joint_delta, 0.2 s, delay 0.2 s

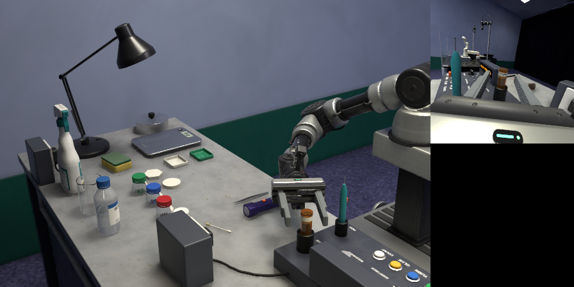R joints 79 117 75 117 156 -16 -96, 545 135 124, 53 85 3, 85 -53 0, 70. Torso joints 155. Camera 1212 888 740, -46 -79 -39, -86 52 -4

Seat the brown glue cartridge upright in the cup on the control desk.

R564438552570458481628505
